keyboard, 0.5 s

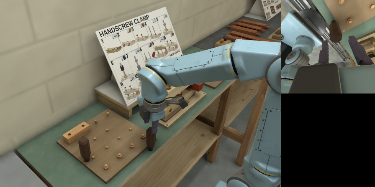R 44 550 598, 1 100 0, -44 1 90, 44. Base. Camera 665, 0 57 82, 100 0 0

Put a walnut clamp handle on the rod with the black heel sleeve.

> f37 w2 e3 j1
